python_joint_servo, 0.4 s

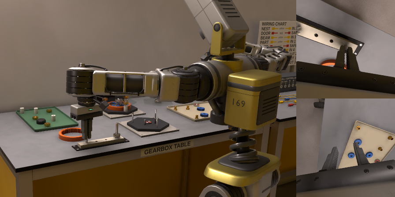R joints 97 85 -80 125 -80 104 -65, 318 -351 1022, 0 0 -100, 97 26 0, 40. L joints 94 55 -105 102 90 -79 41, 445 268 895, 0 0 -100, 9 100 0, 7. Torso joints 397. Base. Camera -666 1165 1409, 65 -72 -25, -73 -68 4
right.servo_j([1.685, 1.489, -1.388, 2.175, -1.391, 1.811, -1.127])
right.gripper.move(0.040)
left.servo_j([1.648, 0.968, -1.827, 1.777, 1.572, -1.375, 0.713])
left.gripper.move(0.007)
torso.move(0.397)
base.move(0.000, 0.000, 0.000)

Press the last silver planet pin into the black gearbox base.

right.servo_j([1.684, 1.490, -1.389, 2.175, -1.392, 1.809, -1.127])
left.servo_j([1.708, 0.975, -1.800, 1.789, 1.620, -1.444, 0.713])
left.gripper.move(0.000)
